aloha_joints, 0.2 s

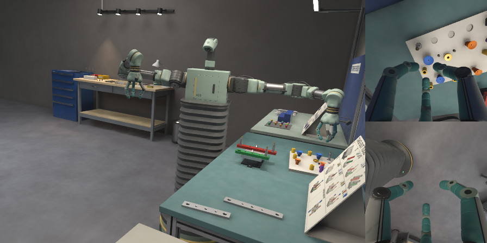R joints 128 88 -101 129 -127 142 -102, 283 -420 270, 0 0 -100, 1 -100 0, 63, tips 0 -39 147, 34 20 147, -34 20 147. L joints 92 102 -92 76 -125 110 -60, 228 728 139, 0 -1 -100, 100 3 0, 34, tips 0 25 146, 21 -13 146, -22 -13 147. Torso joints 406. Base. Camera 1835 252 513, -95 -21 -23, -24 97 7
[1.608, 1.789, -1.608, 1.331, -2.190, 1.913, -1.042, 0.24, 0.000, 0.025, 0.146, 0.021, -0.013, 0.146, -0.022, -0.013, 0.147, 2.234, 1.535, -1.756, 2.251, -2.209, 2.483, -1.778, 0.44, 0.000, -0.039, 0.147, 0.034, 0.020, 0.147, -0.034, 0.020, 0.147, 0.406, 0.000, 0.000, 0.000]

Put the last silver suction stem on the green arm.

[1.596, 1.742, -1.700, 1.127, -2.086, 1.780, -1.138, 0.24, 0.000, 0.025, 0.146, 0.021, -0.013, 0.146, -0.021, -0.013, 0.147, 2.235, 1.534, -1.755, 2.250, -2.210, 2.485, -1.779, 0.44, 0.000, -0.040, 0.147, 0.034, 0.020, 0.147, -0.034, 0.019, 0.147, 0.405, 0.000, 0.000, 0.000]
